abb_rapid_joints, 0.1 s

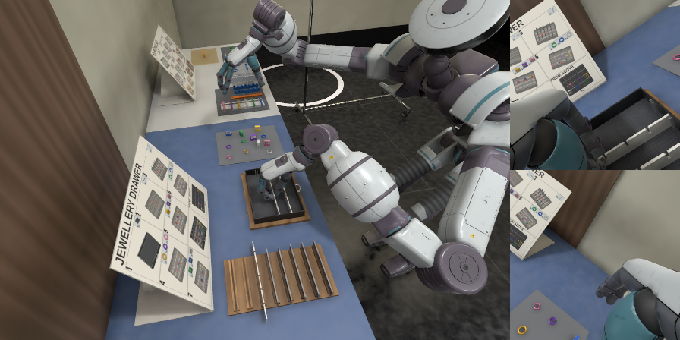R joints 114 52 -44 111 -115 103 -136, 746 -274 234, 0 0 -100, 100 0 0, 119, tips 21 -13 152, 30 130 154, 6 130 155. L joints 97 40 -52 118 43 -91 52, 757 92 31, 7 -2 -100, -99 14 -8, 0, tips 22 -48 153, 30 -66 154, 6 -67 154. Torso joints 279. Base. Camera 966 719 742, -17 -71 -68, -96 28 -5
T_ROB_R: MoveAbsJ [113.6,52.0,-43.6,110.8,-115.4,102.6,-136.1], vmax, fine, tool0;
T_ROB_R: g_MoveTo 119.0;
T_ROB_R: Set_thumb [21.3,-13.5,151.9];
T_ROB_R: Set_index [30.0,129.6,153.6];
T_ROB_R: Set_middle [5.7,130.2,154.5];
T_ROB_L: MoveAbsJ [96.8,39.5,-52.4,118.1,42.5,-91.1,52.2], vmax, fine, tool0;
T_ROB_L: g_MoveTo 0.0;
T_ROB_L: Set_thumb [21.9,-47.7,152.8];
T_ROB_L: Set_index [30.0,-66.3,154.4];
T_ROB_L: Set_middle [6.2,-66.6,154.3];
Set_torso [279.1];
Set_base [0.0,0.0,0.0];

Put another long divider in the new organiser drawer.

T_ROB_R: Set_thumb [21.3,-13.4,152.0];
T_ROB_R: Set_index [30.0,129.5,153.6];
T_ROB_L: MoveAbsJ [96.6,39.5,-52.4,118.1,42.3,-90.9,52.2], vmax, fine, tool0;
T_ROB_L: g_MoveTo 0.6;
T_ROB_L: Set_thumb [21.9,-46.7,152.8];
T_ROB_L: Set_index [29.8,-67.4,154.5];
T_ROB_L: Set_middle [6.2,-67.6,154.3];
